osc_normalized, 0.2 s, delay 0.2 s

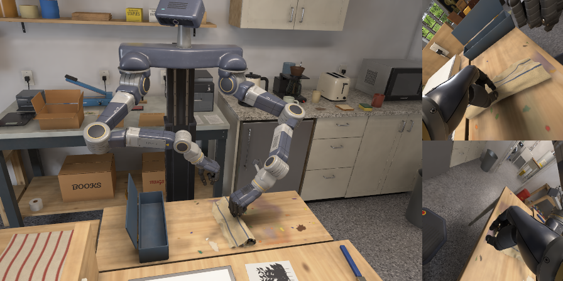R 325 70 77, 0 0 -100, -6 100 0, 5, tips 15 32 124, 15 61 126, 6 44 74, -10 40 66, -21 39 60. L 499 146 42, 0 -6 -100, -10 99 -6, 0, tips 15 -40 123, 17 -56 124, 7 -45 63, -10 -43 56, -22 -41 51. Base. Camera 1336 -169 777, -87 21 -44, 21 98 5

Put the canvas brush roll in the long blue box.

[0.000, 0.000, 0.000, 0.000, 0.000, 0.000, 0.89, 0.000, 0.000, 0.000, 0.000, 0.000, 0.000, 0.000, 0.000, 0.000, 0.000, 0.000, 0.000, 0.000, 0.000, 0.000, -0.004, 0.002, 0.026, 0.000, 0.000, 0.000, 1.00, 0.006, -0.006, -0.001, 0.000, 0.000, 0.000, 0.000, 0.000, 0.000, 0.000, 0.000, 0.000, 0.000, 0.000, 0.000, 0.000, 0.000, 0.000]
